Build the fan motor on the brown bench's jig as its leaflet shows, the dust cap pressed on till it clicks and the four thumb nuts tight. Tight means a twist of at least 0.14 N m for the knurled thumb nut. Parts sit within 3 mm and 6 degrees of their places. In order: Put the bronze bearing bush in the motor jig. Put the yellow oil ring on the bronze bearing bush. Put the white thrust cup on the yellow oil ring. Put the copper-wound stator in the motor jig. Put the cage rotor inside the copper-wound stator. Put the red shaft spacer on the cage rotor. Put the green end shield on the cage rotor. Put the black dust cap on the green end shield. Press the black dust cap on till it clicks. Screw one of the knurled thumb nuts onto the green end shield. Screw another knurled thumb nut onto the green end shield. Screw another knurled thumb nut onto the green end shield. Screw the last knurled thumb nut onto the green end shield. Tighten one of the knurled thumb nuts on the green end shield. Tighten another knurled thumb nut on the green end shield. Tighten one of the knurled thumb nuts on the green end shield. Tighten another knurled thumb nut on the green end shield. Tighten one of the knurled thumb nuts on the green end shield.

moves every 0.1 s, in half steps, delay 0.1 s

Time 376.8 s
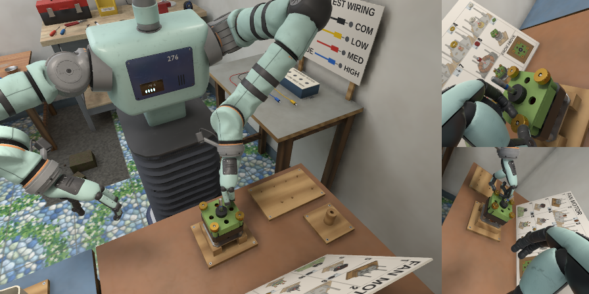C541 R432610331500600500600500492065t512501604i520578605m505579605e342574361 L498635357500600500506500600008t518476591i515448592m505464555e547540408

L501502502500574500500t499479488i504519488m500499499
L498502501501570497500i505519487
L497504503503544497500
L497504503501518497500
hold
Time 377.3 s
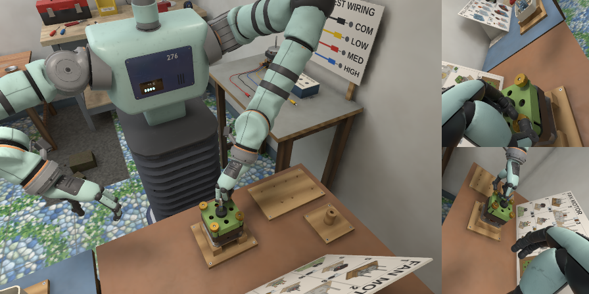C541 R432610330500600500600500492065t512501604i520578605m505579605e342574361 L498634356499600500559500580003t523472590i515451591m505463553e547536410

hold
Lt497485491i503515490
Lt497495497i501506497
Lt500501500i500499500
Lt500502500
Lt500502500i500497500
Lt499503501i499497501
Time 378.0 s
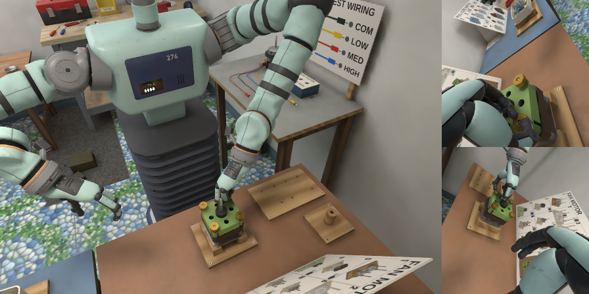C541 R432610330500600500600500492065t512501604i520578605m505579605e342573361 L498635356500600500561500579003t524472590i515451591m505463553e546536410

Lt498507501i499492501m500500501
Lt495511501i498487501m500501505
Lt492511501i498486501m500501506
Lt492504500i499494500m500501506
L501494502t495499499i500497500m500500505
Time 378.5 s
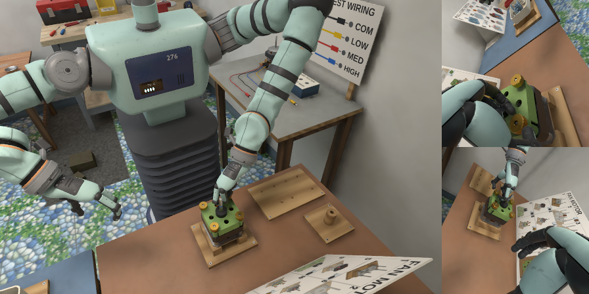C541 R432610331500600500600500492065t512501604i520578605m505579605e342573361 L497635357500600501562500579018t520483591i514440591m505464557e546536410

L503476501t497497499i500501500
L502454499i500502500
L495436487500504500500
L487432469500508500500
L476454440500512500500
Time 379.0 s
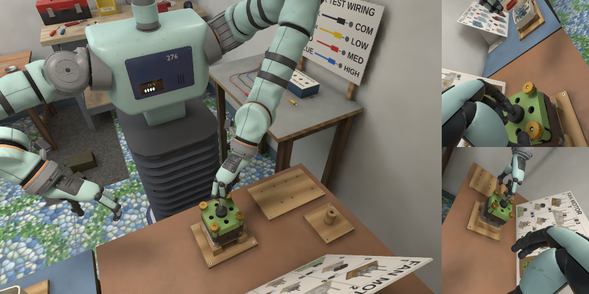C541 R432610330500600500600500492065t512501604i520578605m505579605e342573361 L497629356499600501562500579018t514482590i514439591m505464562e541527412

L468486418500516500500
L471512419500516500500
L479530437498512501500
L490544467
L499552492
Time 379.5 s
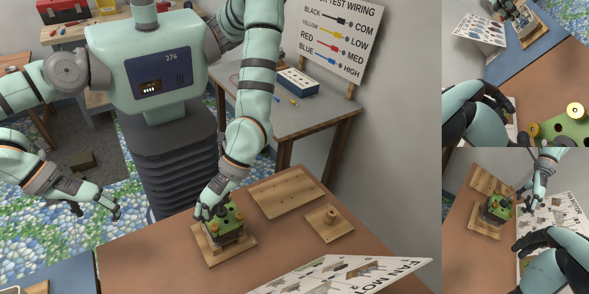C541 R432610330500600500600500492065t512501604i520578605m505579605e343574361 L490624336499600501572499569018t514482590i514439591m505464562e520529401

L501546504497500499500
L501532504
L501516504
hold
hold
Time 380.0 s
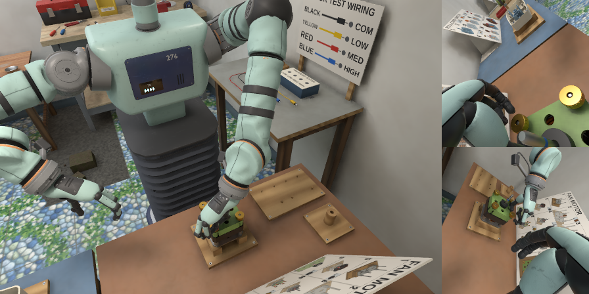C541 R432610331500600500600500492065t512501604i520578605m505579605e342573361 L490635334500600500573500569018t514482590i514439591m505464562e522538397

hold
hold
hold
L499496504
L498496505
hold
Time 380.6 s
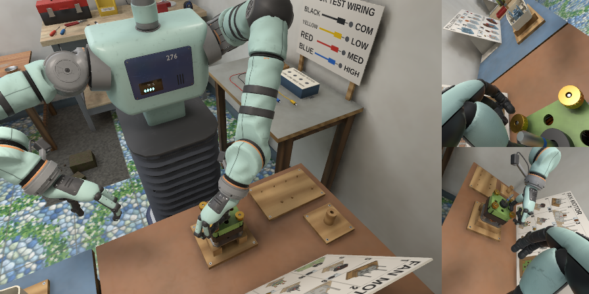C541 R432610330500600500600500492065t512501604i520578605m505579605e342573361 L489635335500600500572500569018t514482590i514439591m505464562e523538397

hold
hold
Lt500496500i500505500
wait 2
Lt500500501i501505500
Lt500503500i501505500
